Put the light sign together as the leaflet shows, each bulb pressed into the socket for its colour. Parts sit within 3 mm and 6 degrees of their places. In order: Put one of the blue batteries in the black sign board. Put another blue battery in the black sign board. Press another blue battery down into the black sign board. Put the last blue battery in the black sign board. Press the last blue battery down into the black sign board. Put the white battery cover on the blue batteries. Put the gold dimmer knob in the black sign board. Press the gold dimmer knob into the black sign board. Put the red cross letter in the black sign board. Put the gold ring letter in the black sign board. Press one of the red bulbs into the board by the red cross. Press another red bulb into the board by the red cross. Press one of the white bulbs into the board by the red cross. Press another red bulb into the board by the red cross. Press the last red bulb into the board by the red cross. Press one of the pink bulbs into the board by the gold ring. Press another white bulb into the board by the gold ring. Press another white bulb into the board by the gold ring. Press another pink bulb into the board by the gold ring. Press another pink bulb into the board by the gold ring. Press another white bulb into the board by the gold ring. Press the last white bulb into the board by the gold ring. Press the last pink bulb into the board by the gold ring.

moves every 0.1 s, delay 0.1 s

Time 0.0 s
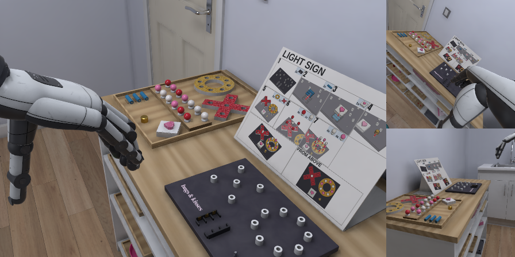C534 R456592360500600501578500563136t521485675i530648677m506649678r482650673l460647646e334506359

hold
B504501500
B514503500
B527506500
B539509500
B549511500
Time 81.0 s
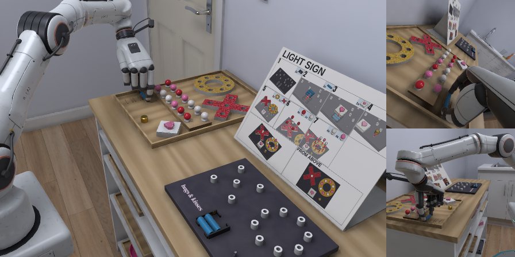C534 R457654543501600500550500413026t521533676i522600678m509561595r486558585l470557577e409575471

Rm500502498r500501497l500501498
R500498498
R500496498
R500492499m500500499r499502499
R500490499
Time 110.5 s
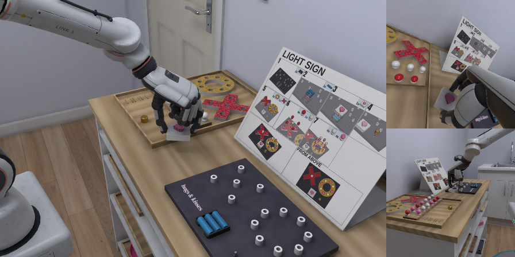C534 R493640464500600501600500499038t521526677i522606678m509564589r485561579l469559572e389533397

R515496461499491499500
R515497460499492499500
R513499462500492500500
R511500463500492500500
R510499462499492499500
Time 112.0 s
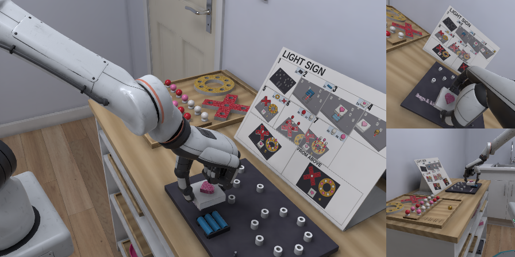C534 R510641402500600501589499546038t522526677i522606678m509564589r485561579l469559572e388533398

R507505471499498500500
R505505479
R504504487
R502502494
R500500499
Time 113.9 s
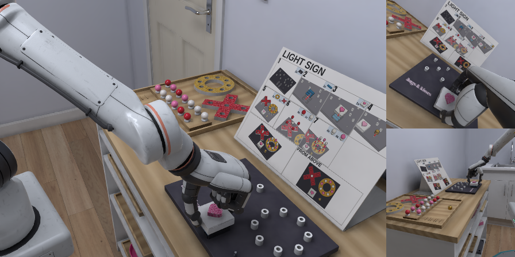C534 R513645391500600500587500549038t522526677i522606678m509564589r485561580l469559572e397534396

hold
R499502500
hold
R499502500
R499502501
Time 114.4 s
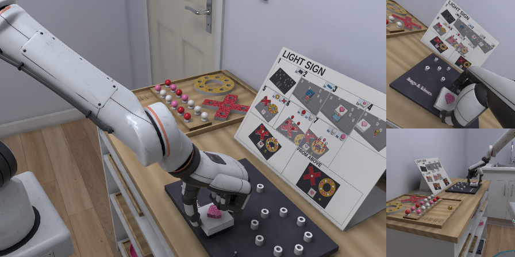C534 R513646391500600500587499549038t522526677i522606678m509564589r485561579l469559572e397534396

R500502501
R500502500
R500502500
R500502500
R500502500
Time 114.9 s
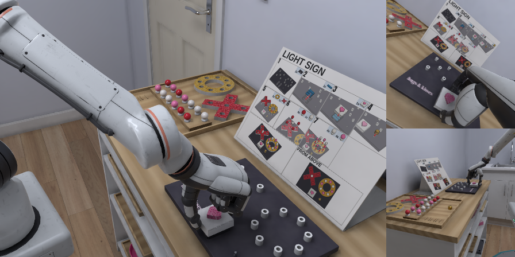C534 R513647391500600500587499549038t522526677i522606678m509564589r485561580l469559572e398534396

R499502500
R499502500
R499502500
R499503500
R500499500
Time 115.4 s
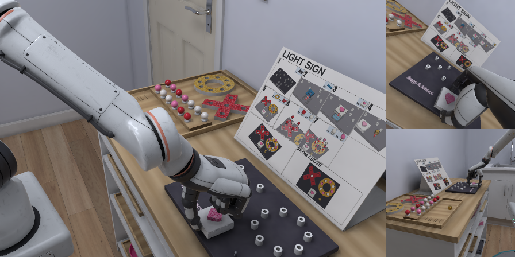C534 R513648391500600500587499549038t521526677i521606678m509564589r485561579l469559572e398534395

hold
hold
R499500500
hold
hold
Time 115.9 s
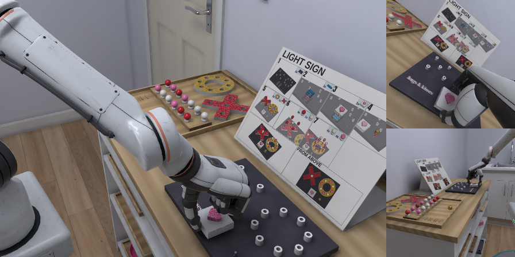C534 R513648391500600500587500549038t521526677i521606678m509564589r485561580l469559572e398534395

Rt501514498i501487498m500500501l501500501
Rt502520496i502480496
Rt502521496
R500500501t502522496i502479496
R500501501m500500499
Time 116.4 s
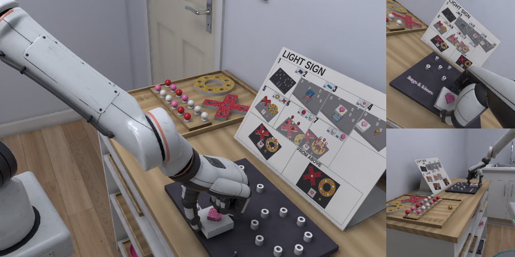C534 R513648391500600500587500549037t522527677i521606678m509564590r485562580l469559572e398534395

hold
R499502500
hold
R500502500
hold
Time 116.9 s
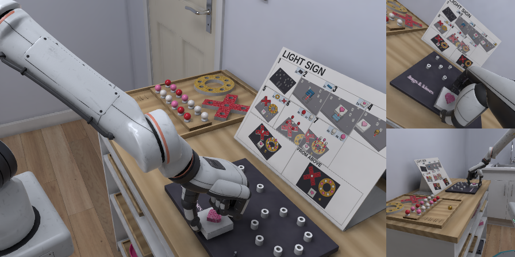C534 R513649391500600500587500549037t522527677i521606678m509564589r485562580l469559572e399534395

R500500500
R500501500
R499502500
hold
R499502501
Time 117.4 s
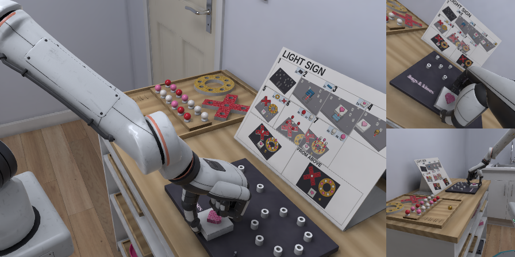C534 R513650391500600501587499549037t522527677i521606678m509564589r485562580l469559572e399534395

R500502501
R500502501
hold
hold
Rt501522496r500500499
hold
hold
R500500500500500500500
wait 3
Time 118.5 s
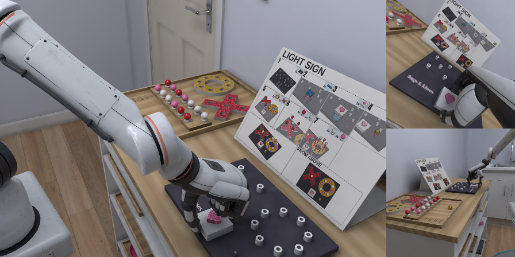C534 R513650390501600501587499549039t522525677i521606678m509564589r485561580l469559573e399534395

R500500500
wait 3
Rt500519497i502482497
Rt500508499i501493499
Rt500499500i500501500l500500501
Rt500499500i500501500l500500501
Rt500499500i500502500l501500500
Rt500498500i500502500l501500500
Rt500496500i500504500m500500501r500500501
Rt500496500i500504500m500499507r500499502l500500504
Rt500498500m500497511r500497508l501497507
Rm500498511r500498505l501498504
Rm500500508r500498508l501498506
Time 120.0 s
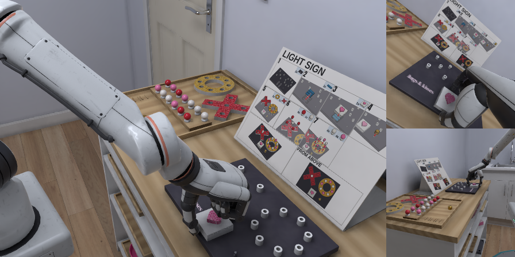C534 R513650390501600501587499549045t522520677i521612678m509561598r486559585l469557578e399534395

Rm500501505r500499507l501499506
R499499501r500499506l501498504
R499495501500500501500m500500502l501500502
R499491500l500500501
R500488501r500500501
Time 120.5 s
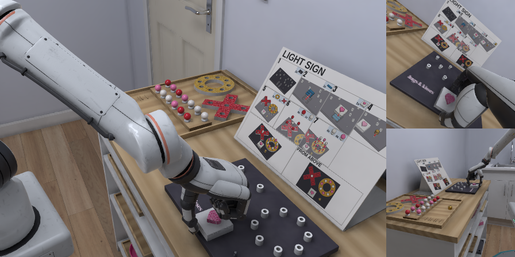C534 R513649391500600501587500549046t522520677i521612678m509562605r486557593l470555584e399534395

R501486502
R501485504
R501485506
R500490504
R500496502
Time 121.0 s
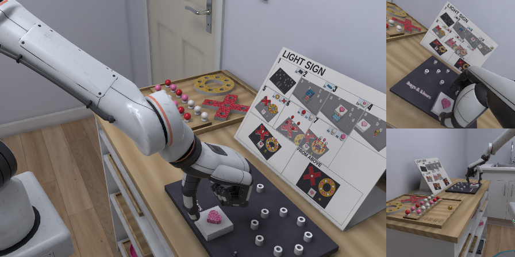C534 R514642393500600500587500549045t522520677i521612678m509562605r486557594l470555585e395534396

hold
hold
R497498509t500502500i501498500
R494495520500501500500t500508500i501493500
R492493531500506500500t499513500i500488500
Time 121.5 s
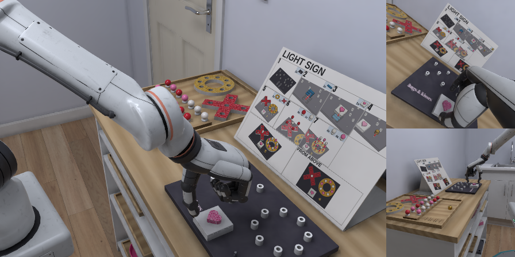C534 R513641395499600501587500548044t522521677i521611678m509562605r486557594l470555585e394534397

R491492537500510499500t500512500i500488500
R490495537500511499500t500511500i500488500
R490498533500511500500t500510500i500490500
R490500531501510500500t500504499i500495499m500500499r500500499l501500499
R491499529501510500500t500501500i500498500m499500500r500499500l501500500
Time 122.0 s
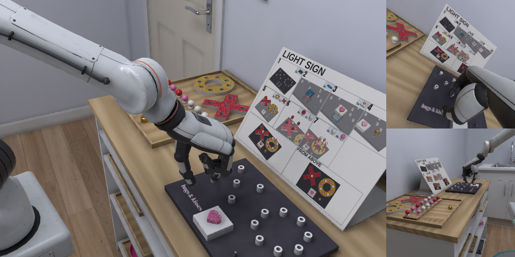C534 R508639414500600500595500531017t521539677i522593678m509562605r486557594l470555585e382534398

R490500528501510500500t500501500i500499500
R490499528501509500500t501509498i501492498m500500498r500500498l500500498
R489500529501510500500t500501500i499500500m500500501r500501500l500500501
R490499529500510500500t500506499i500494499m500500499r500501499l500500499
R490499529500510500500t499497501i499503501m500500502r500500501l500500501
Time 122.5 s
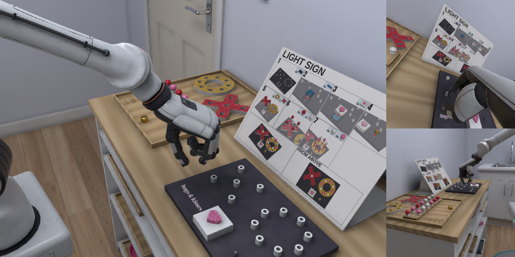C534 R502639429500600501599499513011t522543676i522590677m509562605r486557593l470555584e377534395

R488499534501512501500t500505499i500496499m500500499r500500499l500500499
R486499537501513501500t499497501i499503501m500500501r500500501l500500501
R484499540500514500500r500500501
R483500540500514500500t500496501
R481501540501515501500
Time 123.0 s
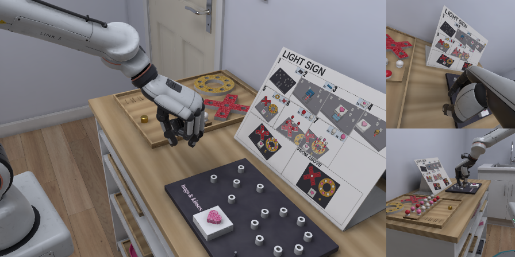C534 R494638449501600501599499489012t521543677i522590678m509562605r486557594l470555585e381534392

R480501540501515501500
R479502540500515502500
R479502539500515502500
R479503539501514502500
R478504539501514502500
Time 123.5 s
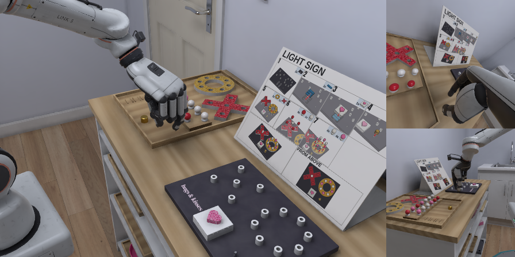C534 R482638470502600500592498461013t521542677i522591678m509562605r486557594l470555585e392533401

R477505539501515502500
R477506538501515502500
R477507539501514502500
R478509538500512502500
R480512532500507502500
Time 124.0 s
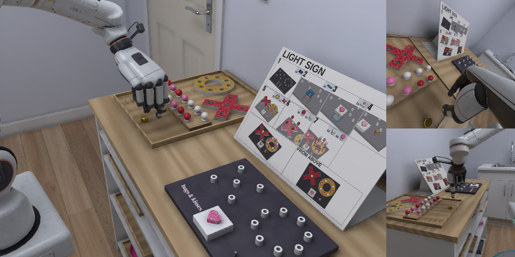C534 R469641492503600501578498437013t521542677i522591678m509562605r486557594l470555585e400537420

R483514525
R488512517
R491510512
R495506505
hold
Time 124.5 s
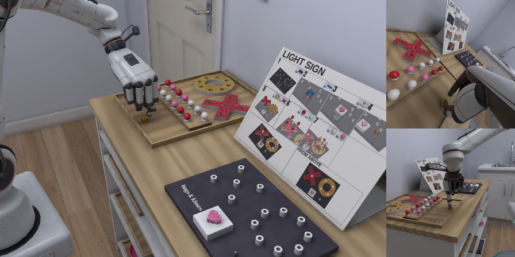C534 R462647503502600500575498434013t521541677i522591678m509562605r486557594l470555585e402542433

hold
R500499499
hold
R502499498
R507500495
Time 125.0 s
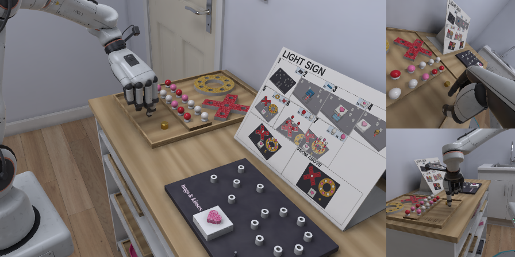C534 R462647503501600501575499434013t521542677i522591678m509562605r486557594l470555585e402542433

R512500491
R517499488
R520499487
R519500488
R516501490
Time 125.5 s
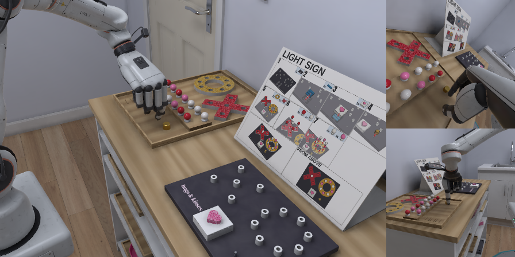C534 R470648499501600501575500434013t521542677i522591678m509562605r486557594l470555585e404541431

R511502492
R507502494
hold
R500500498
hold
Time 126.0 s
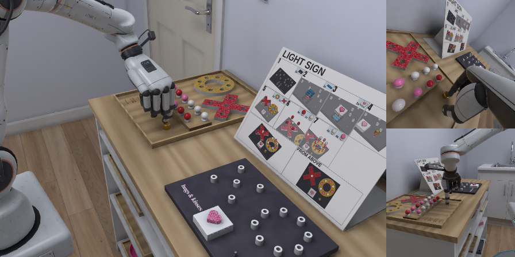C534 R475649496501600501575500434013t521542677i522591678m509562605r486557594l470555585e405541430

hold
hold
hold
R500499498
hold
R500499498
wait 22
R503499497
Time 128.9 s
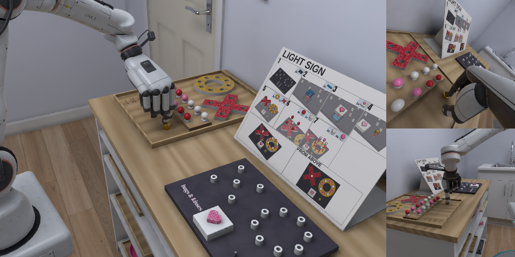C534 R475649496501600501575500434013t521542677i522591678m509562605r486557594l470555585e405541430

R507499495
R509499495
R510499495
R508499495
R505500496
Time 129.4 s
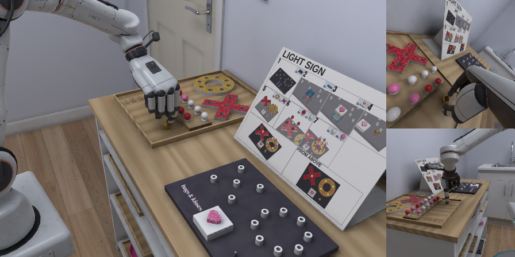C534 R479649494501600501575500434013t521542677i522591678m509562605r486557594l470555585e406541430

R503500497
hold
R500500498
hold
hold
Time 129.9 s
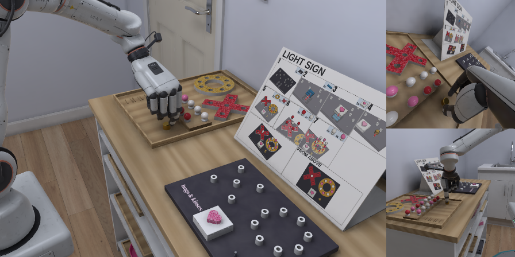C534 R480649493501600501575500434013t521542677i522591678m509562605r486557594l470555585e407541430

hold
R500500500
R500503500
R500504499
R500504498
R500504498
R500504499
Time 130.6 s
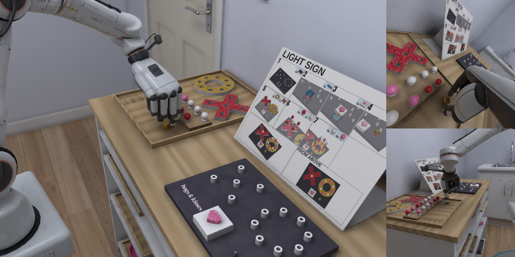C534 R480651493501600501575499434013t521542677i522591678m509562605r486557594l470555585e407541430

R500503499
R500501499
R500501499
R500501499
R500501499
